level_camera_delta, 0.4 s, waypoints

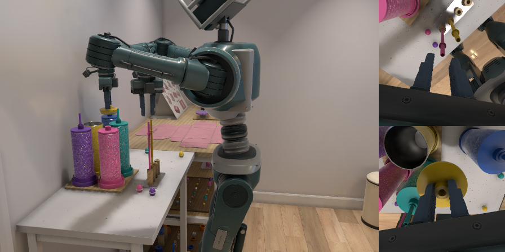R -337 302 1490, 1 100 -1, -7 1 100, 20. L -154 292 1316, 0 100 -1, 94 0 35, 24. Base. Camera 587, 0 25 97, 100 0 0

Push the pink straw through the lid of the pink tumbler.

R448496456500500501489 L501502500500500500501 B499500500
